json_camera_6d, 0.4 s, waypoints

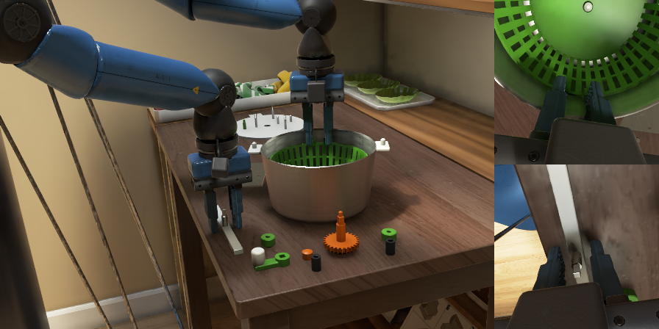R -37 96 953, 8 93 36, 96 -16 23, 30. L 134 -51 1054, 8 93 36, -99 2 15, 24. Base. Camera 447, -8 -93 -36
{"right": {"position": [-0.037, 0.096, 0.953], "rotation": [-0.270, -0.324, 0.907, 0.960, -0.164, 0.227], "gripper": 0.030}, "left": {"position": [0.134, -0.051, 1.054], "rotation": [-0.136, 0.368, -0.920, -0.988, 0.021, 0.155], "gripper": 0.024}, "base": [0.000, 0.000, 0.000]}

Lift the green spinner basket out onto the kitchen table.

{"right": {"position": [-0.046, 0.006, 0.920], "rotation": [-0.105, -0.349, 0.931, 0.992, -0.108, 0.071], "gripper": 0.030}, "left": {"position": [0.129, -0.119, 1.028], "rotation": [-0.136, 0.368, -0.920, -0.988, 0.022, 0.154], "gripper": 0.000}, "base": [0.000, 0.000, 0.000]}
